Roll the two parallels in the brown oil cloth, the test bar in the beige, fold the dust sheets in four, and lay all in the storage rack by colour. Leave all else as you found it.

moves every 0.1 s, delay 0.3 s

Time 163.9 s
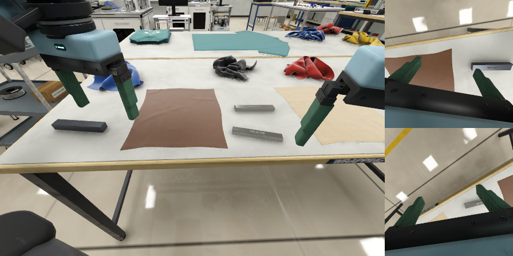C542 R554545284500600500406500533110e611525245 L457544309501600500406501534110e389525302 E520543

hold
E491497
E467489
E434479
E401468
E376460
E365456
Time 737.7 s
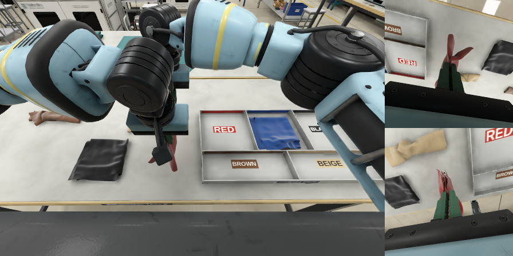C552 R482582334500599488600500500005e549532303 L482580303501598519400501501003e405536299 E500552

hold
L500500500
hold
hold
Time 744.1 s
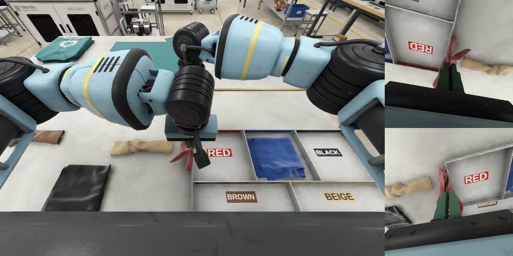C552 R501595337500599489600500500005e569539304 L500595307500598520400500500003e426544304 E500552

R524514500 L526514499
R522515500 L524516499
R521516500 L522518499
R521518500 L520520499
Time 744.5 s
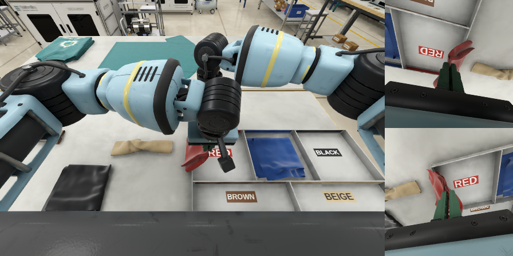C552 R513601337500599489600500500005e580542302 L512601307500598519400500500003e437548305 E500552

R521519500 L520521499
R520520500 L520520499500500499500
R520521501 L520519500500501498500e516508497
R520521502 L520520501500501498500
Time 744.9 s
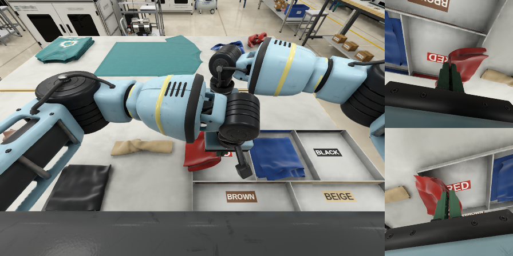C552 R522608337500599489600500500005e587546300 L522609306500598520400500500003e447553304 E500552

R519522502 L520521501500500498500
R520522501 L520522501500500498500
R520522500 L520521501500500497500
R520520500 L519519500500500497500
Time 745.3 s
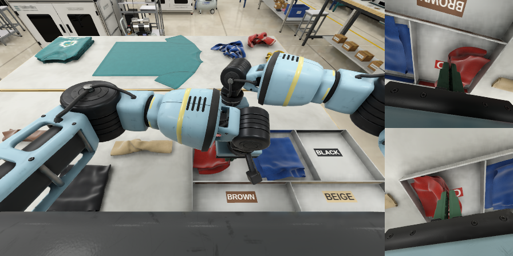C552 R531617337500599489600500500005e593550298 L531618306502598519400502501003e454557301 E500552

R519518500 L518517499500500497500
R517515499 L516515499501500497500
R514511499 L514512499500500497500
R509506500 L510507500500500498500
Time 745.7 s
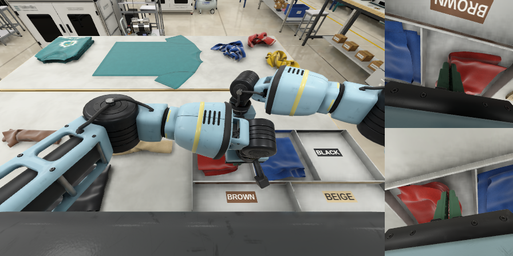C552 R539626337500599489600500500005e598554295 L539627306505598519400505500003e461563298 E500552

R506504500 L505505500
L502504500500500499500
R501501501
R500500501
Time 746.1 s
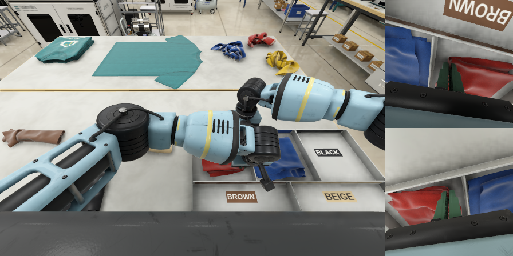C552 R545630337500599489600500500005e601555293 L544631306508598520400508500004e464565297 E500552

hold
hold
hold
R500501500
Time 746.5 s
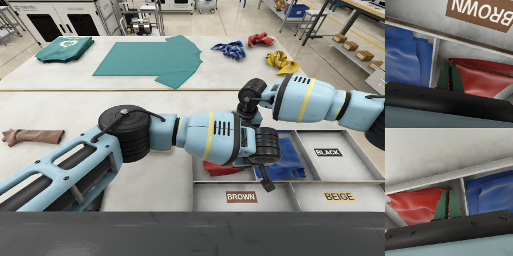C552 R545631337500599489600500500005e601555293 L545631306509598520400509500004e464566297 E500552

R501502500500500500514 L500501500500500500515
R501503500500500500504 L499501499500500500505
R501503500500500500504 L499501498500500500504
R500502499
R499501498500500500504 L500500499500500500503
L500499499
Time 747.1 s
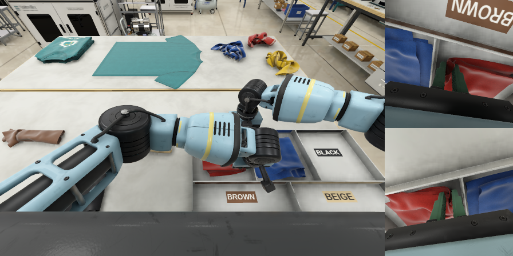C552 R545632337500599489600500500013e601556293 L545631306509598520400509501010e464566297 E500552

R500497500 L500496499500500501500
R499489501e501491501 L499488500500500502500e502490502
R498481501 L498481500499500502503e502486503
R498477501 L498478499499500502500
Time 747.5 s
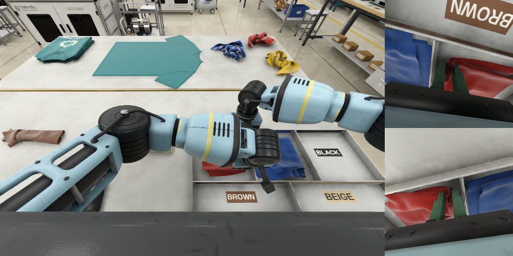C552 R545632336500599489600500500016e601556293 L545631305509598520400509500015e464566297 E500552

R497477501500500500506 L498477499500500502503
R493478501 L494477498500500502500
R488477500500500500506 L488477497500500502504
R482477499499500500500 L481478496500500502500
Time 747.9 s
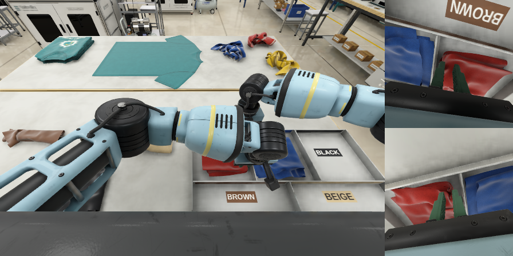C552 R545624337500599489600500500016e602551293 L544623305506598519400506501021e464560298 E500552

R478477500499500500503 L478478494500500502503
R475478500 L474478495500500502500e480485508
R474480500 L473477496499500502500
R478484500 L477481497499500502500
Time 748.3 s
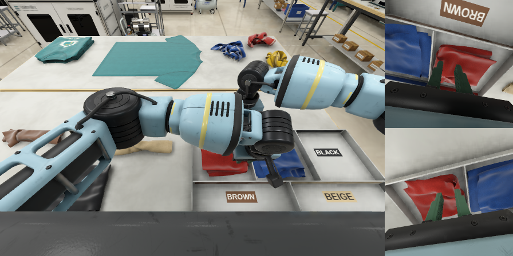C552 R539614337500599489600500500028e598547296 L538613304503598520400503501028e458555301 E500552

R484488501 L483488498
R492493501 L492494499
R498498501499500500505 L498498500500500501505
hold
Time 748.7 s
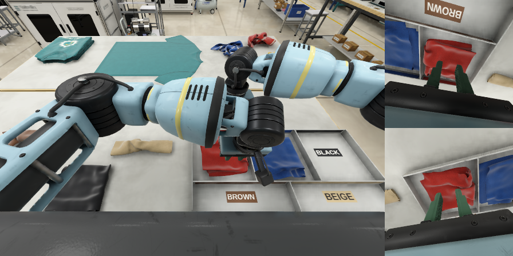C552 R529606337500599489600500500028e591543299 L528604302501598519400501501028e450550303 E500552

R500500500500500500497 L501500500500500500500
L500500500500500500497
hold
hold
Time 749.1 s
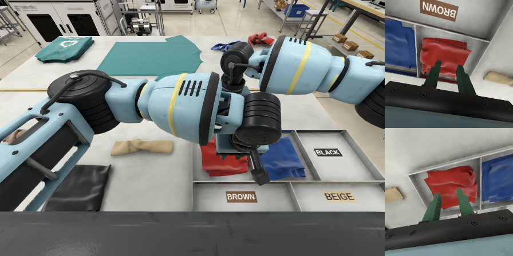C552 R527605337500599488600500500032e590543299 L526603302500598519400500501033e450550303 E500552

hold
B499501500
B498504500
L500500499 B497509500
B495513500
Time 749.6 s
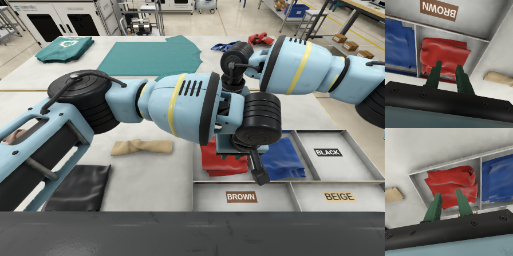C552 R527605337500599488600500500030e590543299 L526603302500598519400500501030e450550303 E500552

B493517500
B491521500
R500500499 B489525500
B488529500
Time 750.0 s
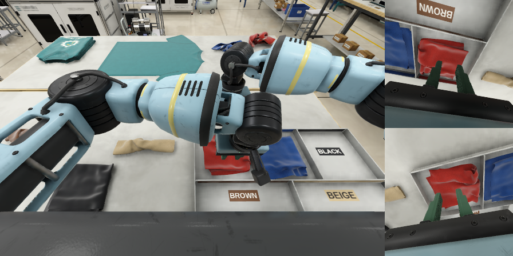C552 R527605337500599488600500500030e589543298 L526603302500598519400500501030e449550303 E500552

B487531500
B486533500
B486535500
B485537500
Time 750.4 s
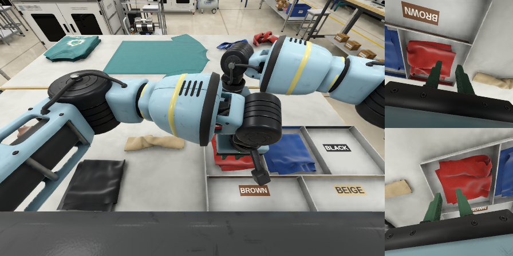C552 R527605337500599488600500500030e588543298 L526603302500598519400500501030e448550303 E500552

B485538501
B485538501
B485537500
B485536500
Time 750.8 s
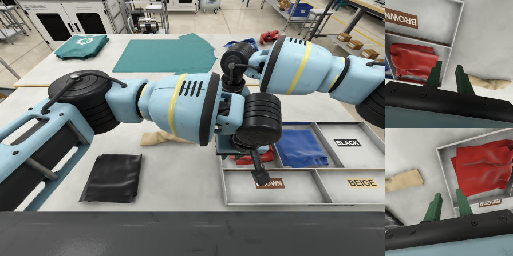C552 R527605337500599488600500500030e588543298 L526603302500598519400500501030e448550302 E500552

B485535500
B486533500
B487531500
B488528500
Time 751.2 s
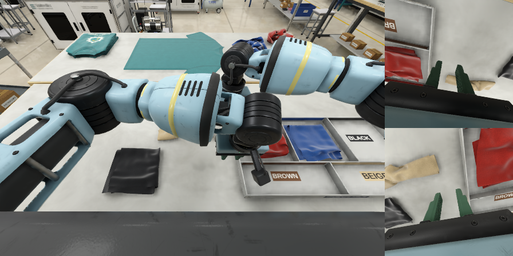C552 R527605337500599488600500500030e588543298 L526603302500598519400500501030e448550303 E500552

B490525500
B492521500
B493517500
B494513500
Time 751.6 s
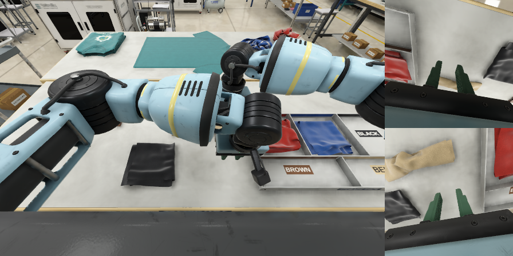C552 R527605337500599488600500500030e589543299 L526603302500598519400500501030e449550303 E500552

B496509500
hold
hold
L501501501
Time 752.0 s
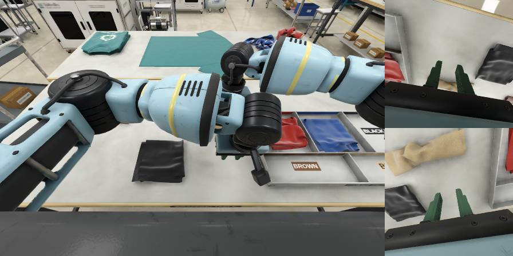C552 R527605337500599488600500500030e590543299 L526603302500598519400500501030e450550303 E500552

hold
hold
R492500499 L493501499
R485501499 L485502498
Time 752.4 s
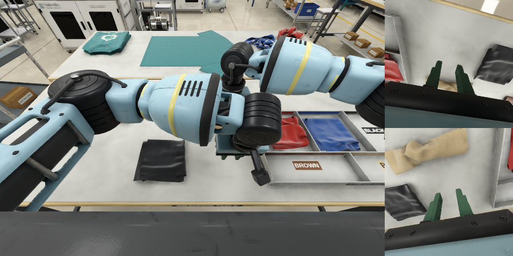C552 R527605337500599488600500500030e590543299 L526604302500598519400500501030e450550303 E500552

R475503499 L475504497499500500500
R467503499 L468505496
R464505499 L466507496498500500500
R467507499500500500505 L467508496498500500505
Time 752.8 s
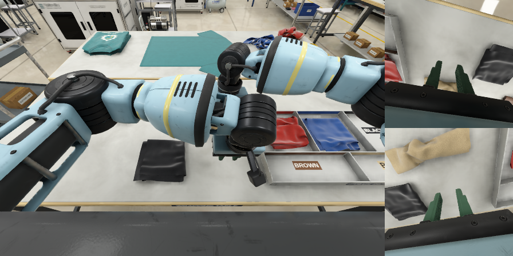C552 R523605337500599488600500500030e585544301 L522604301500598519400500501030e444551304 E500552

R469509499 L468511496e468504499
R470511499 L469512496499500500500e469504497
R471513497 L471514496e471506496
R472514495 L473516497499500500500
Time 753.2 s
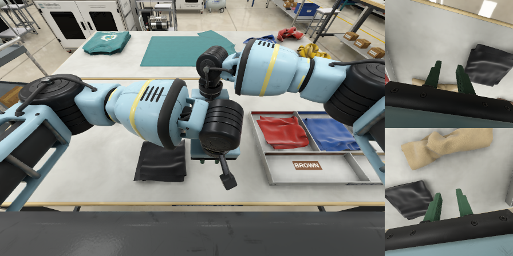C552 R508608336500599488600500500035e573546303 L508607299501599517400501501035e430553304 E500552

R473519495 L476519499498500500500
R475522497500500500503 L479521500498500500503
R480520499 L484518500
R486514499500500500496 L489512499500500501497
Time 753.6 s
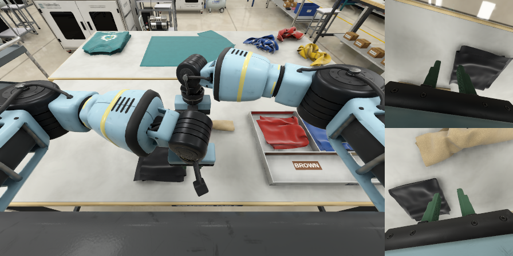C552 R496613335500599488600500500035e561550304 L495614298501599516400501501035e418557302 E500552

R494507499 L496506499
L499502500500500500500
hold
hold
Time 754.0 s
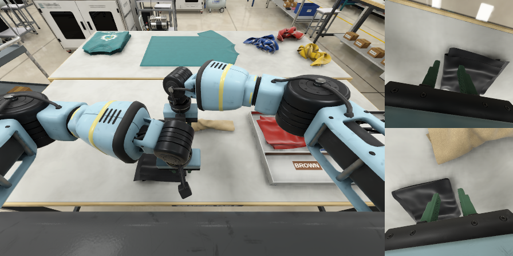C552 R488621334500599487600500500034e554554303 L489621298500599514400500501033e413560300 E500552

hold
hold
hold
hold
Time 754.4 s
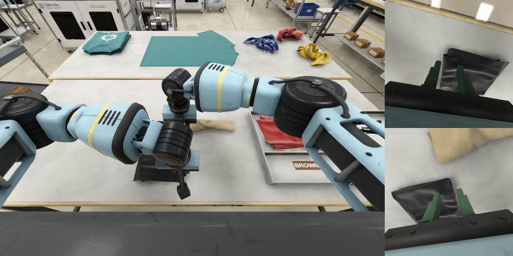C552 R488621334500599488600500500034e554554303 L489621298501599514400501501033e412560300 E500552

L501500500
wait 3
R500504501500500501500 L500504500500500501500
R500509501500500502500 L500508500
R501515501500500503500 L500515498499500502500
R501519502500500504500 L500520497499500503500
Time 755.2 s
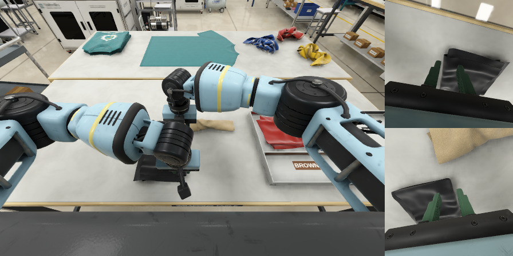C552 R488622334500599488600500500034e554554303 L489621298500599514400500501033e413560300 E500552

R501521502500500504500 L500521497499500504500
R502520503501500504500 L499520497e508507500
R501515502501500503500 L499516498500500502500
R500510501500500502500 L500511500500500502500
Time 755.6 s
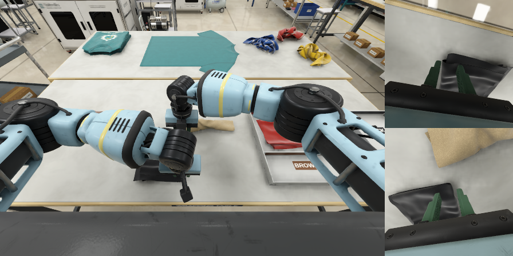C552 R488629335495599487600505500034e556559303 L489629297496599513400496501033e416564300 E500552

R500505501 L500505501
hold
hold
hold
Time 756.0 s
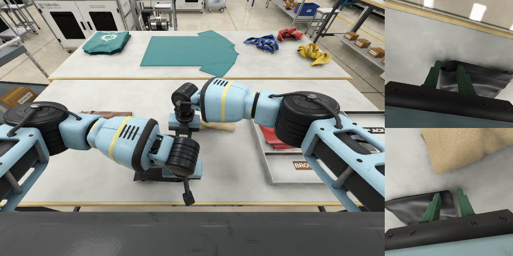C552 R489634335491599488600509500034e557562302 L489634297493599513400493501033e418566300 E500552

L500501499
R500502500 L500502500
R500504500 L500503500
R500504500 L500504500
R500503500 L500504500
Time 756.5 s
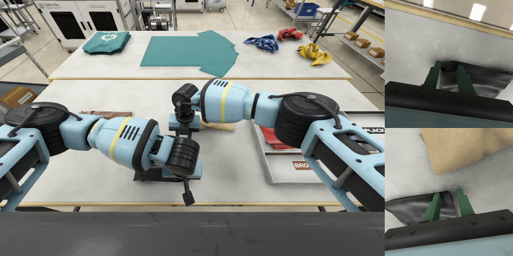C552 R489635335491599488600509500034e557562302 L489634297493599513400493501033e417566300 E500552

R500504500 L500504500
hold
hold
R500504500500500501496 L499503500500499501495
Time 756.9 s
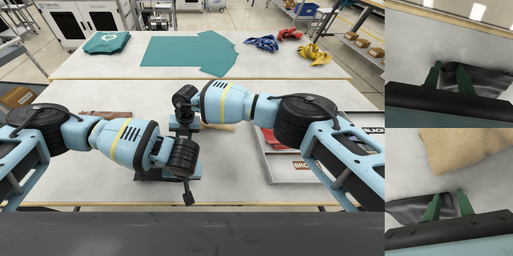C552 R489636336492599488600508500034e557563302 L489635297494599513400493501033e417567300 E500552

R499504500500500502500
R497503500500500502494 L498503500500500501490
R496503500499500502500 L496503500499500502500
R494503500500500503494 L495503500499500502496
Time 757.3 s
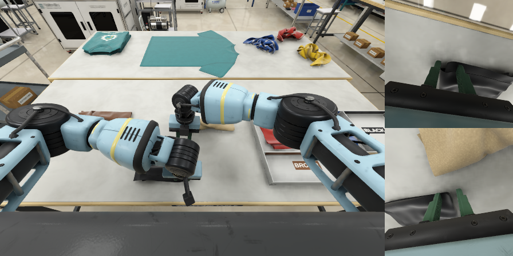C552 R489636336491599488600509500031e557563302 L489635297493599513400493500028e417567300 E500552

R493503500 L495503500500500502500
R494502500500500503494 L495503500500500502494
R493502500 L494503500
R495502500500499502492 L495503501500500502496
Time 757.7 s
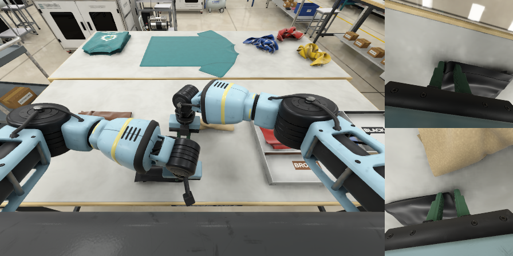C552 R488635336490599489600510499024e557563302 L488635297492599513400492500021e417567300 E500552

R495503500500499502500 L495504501
R497503500500500502497 L496503500500500502496
R496503500500500503500 L495503500
R496503500499500502497 L496503501500500502496
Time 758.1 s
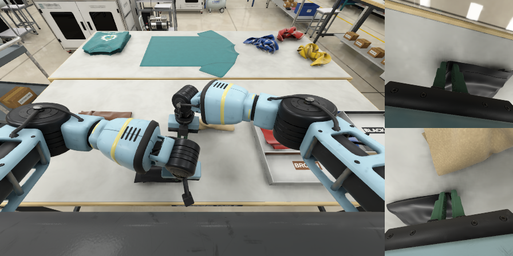C552 R487636336488599488599512500012e557563302 L487635297490599513401490500013e418566300 E500552

R495503500499500502500 L496504501
R495503500500500502500 L496503501
R496503500500500502500 L495503500499500501500
R495503500 L495504500499500502500
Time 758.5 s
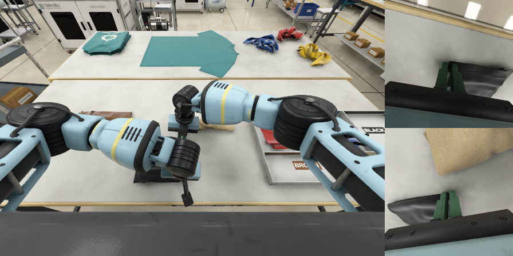C552 R486636336486598488599514499006e557564302 L486635297488598513401488500007e418566300 E500552

R496503500500499502490
L497503501
hold
hold
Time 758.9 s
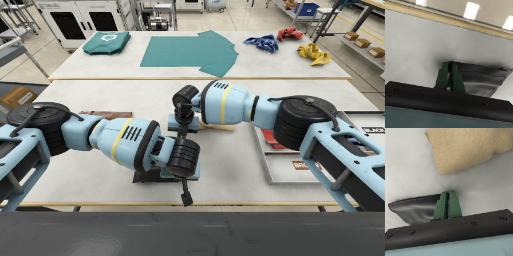C552 R485636336485598488599515499004e557564302 L485635297487598512401487501007e418566300 E500552

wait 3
R497498499500500500500 L497499500500500499500
R497492499499500498500 L497492500500500498500
R498483499499500496500 L498482501501500497500
R499478499500500495500 L498476501501500496500
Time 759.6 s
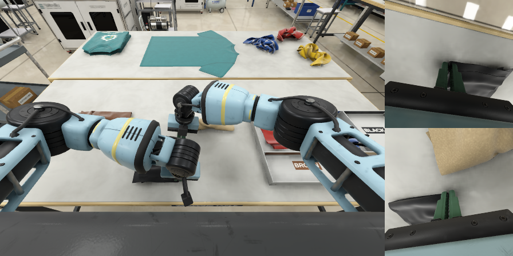C552 R485635336485598488599515500004e557564302 L485635297487598512401486501006e417566300 E500552

R499480499500500496500 L498479500500500496500
R499486499499500497500 L498486500
R499494500 L500493500500500499500
R500499501500500499500
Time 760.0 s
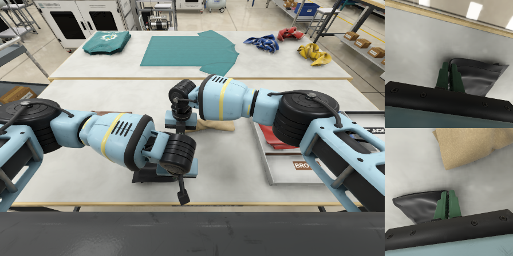C552 R485628335490599488599510499004e555559303 L484627297492599513400492500005e413562300 E500552

hold
R500500500
hold
hold
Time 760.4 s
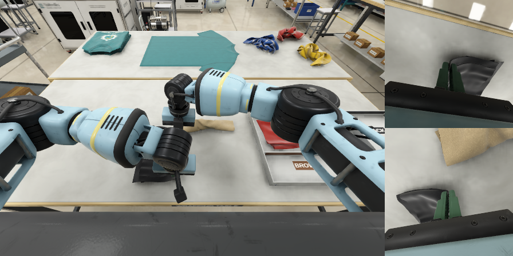C552 R484626335492599487600508499004e554558303 L484625297493599513400493501005e412561300 E500552

R499495500 L498496500
R497488500501500499500 L496489500500500499500
R494479500502500498500 L494481501e491486499
R492474500502499498500 L493476501500500498500e489483499
R492470501502499498500 L493472502501500498500
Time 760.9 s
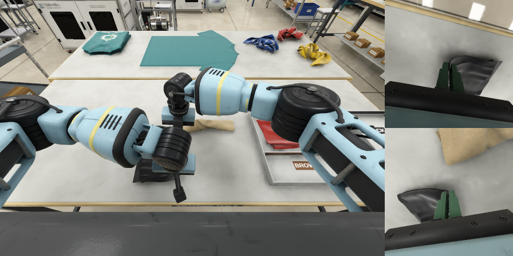C552 R484623335493599488600507499004e554556303 L483622297494599513400494500005e411560300 E500552

R493471501501500498500 L493472502501500498500
R493468503502500498500 L494470504
R493470504502500498500 L494471504501500499500
R494471506502500498500 L493471505502500499500
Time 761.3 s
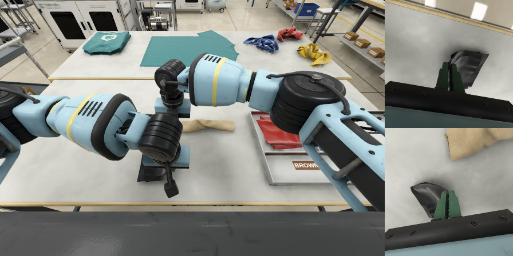C552 R481611336496599491600504500004e550549303 L480611297497599514400497501005e406553299 E500552

R494471508502500498500 L493470507502500498500
R495471509503500498500 L495470508
R497472509503500499500 L498471508501500499500e495481498
R500473511503500499500 L501472510502500499500e499481499
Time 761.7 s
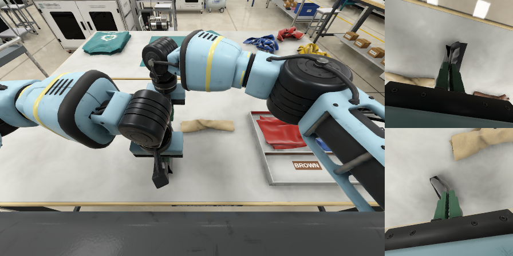C552 R478598338499600494600501500004e546541303 L478598300499599517400499500005e401546298 E500552

R503474513503500500500 L503473513e502483500
R506476514503500500500 L505475515501500500500
R509476515503500500500 L507476516502500500500
R509481513 L506482514
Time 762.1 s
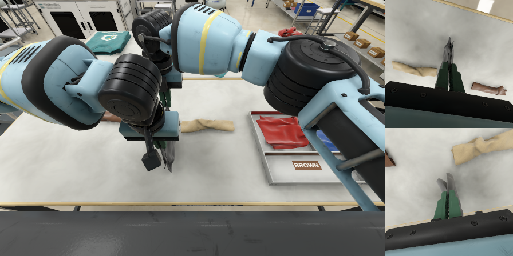C552 R477586343500600499600500500004e542535302 L477586304501598519400501501005e401539298 E500552

R506487509501500500500 L505488510501500500500
R502494504 L503494505
hold
hold
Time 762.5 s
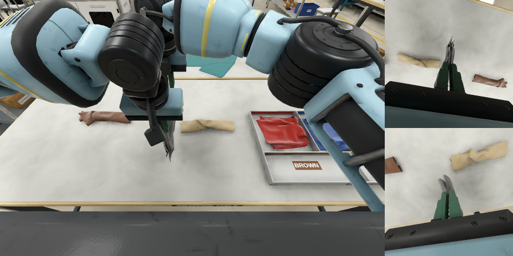C552 R481578348500600501600500500004e542530301 L480577310501598520400501501005e403534298 E500552

hold
hold
hold
hold
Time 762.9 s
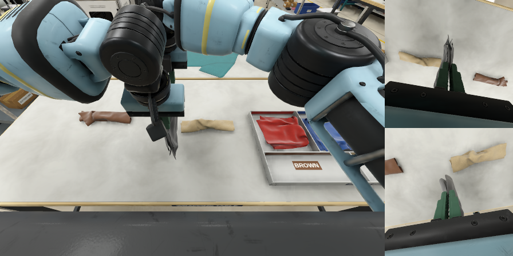C552 R481577348500600502600500500004e542530301 L480577310501598521400501501005e404534298 E500552

hold
hold
hold
hold
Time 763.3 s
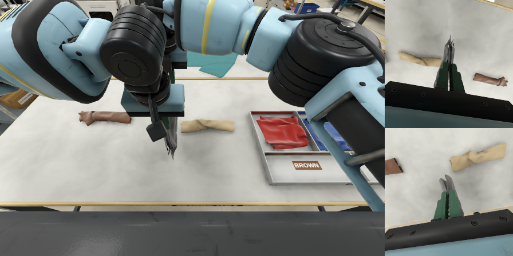C552 R481577348500600502600500500004e543530301 L480577310501598521400501501005e404534298 E500552

hold
hold
hold
hold
